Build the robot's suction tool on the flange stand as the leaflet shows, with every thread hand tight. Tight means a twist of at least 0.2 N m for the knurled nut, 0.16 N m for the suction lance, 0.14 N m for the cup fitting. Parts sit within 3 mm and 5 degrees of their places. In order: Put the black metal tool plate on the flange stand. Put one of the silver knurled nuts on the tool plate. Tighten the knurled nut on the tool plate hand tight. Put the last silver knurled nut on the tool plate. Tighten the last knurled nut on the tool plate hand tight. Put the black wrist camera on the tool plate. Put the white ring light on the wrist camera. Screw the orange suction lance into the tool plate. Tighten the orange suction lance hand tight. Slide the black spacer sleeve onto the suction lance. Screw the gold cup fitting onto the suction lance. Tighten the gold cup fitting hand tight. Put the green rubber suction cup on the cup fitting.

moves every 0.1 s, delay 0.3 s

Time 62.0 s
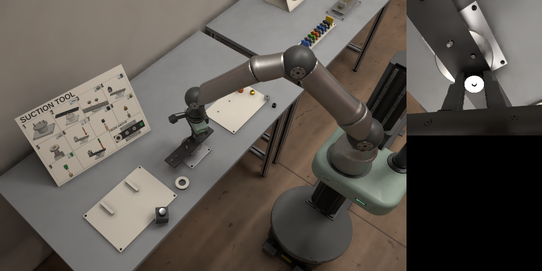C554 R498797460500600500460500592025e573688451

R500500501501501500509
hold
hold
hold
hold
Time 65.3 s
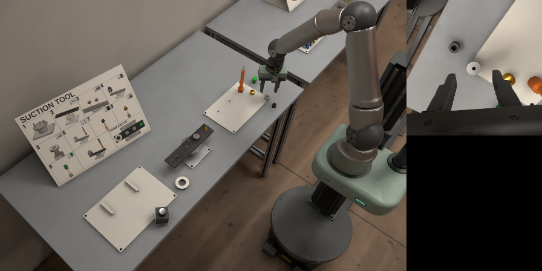C554 R576799525499600500400499501049e619673482

R500525501
R500519500
R501512500
R500507500
hold
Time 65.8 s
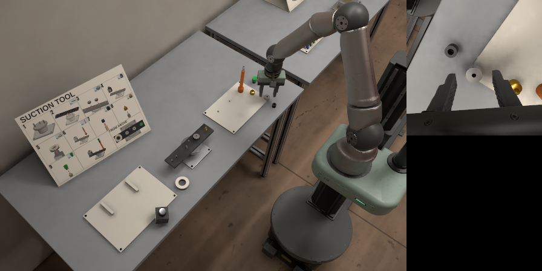C554 R576807525500600500400501502049e615677486

hold
hold
R500500500500500500465
hold
hold
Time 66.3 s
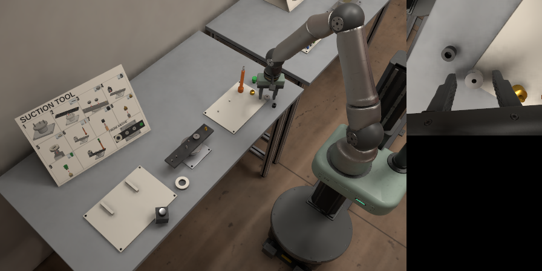C554 R576810525500600500400500502049e614679488

hold
R498495498500499500490
R495485496500498500490
R486480488500493500500e504490488
R473482476500487500500e498492486
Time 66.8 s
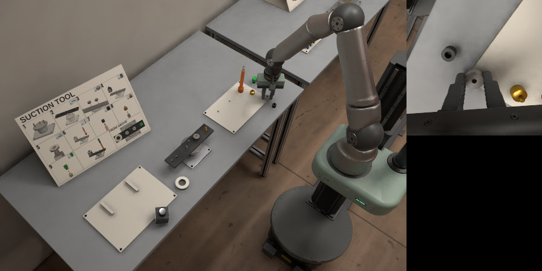C554 R576810525500600500400500502024e614679488

R464486469500484500500e491494485
R462487466500482500500e488496486
R462488466500482500500e488497488
R461488466500483500500
R461488466500482500500
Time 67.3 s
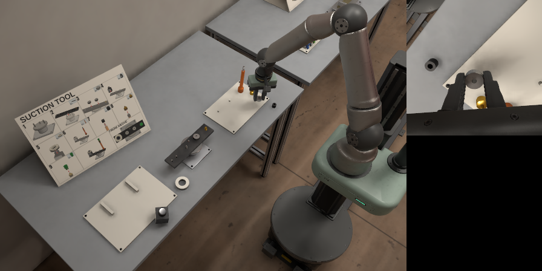C554 R563801514500600500402500482024e613675481

R461488466500482501500
R462488466499483500500
R461488466499482500500e485505495
R461489466500482500500e484506496
R461489466500482501500e482507495
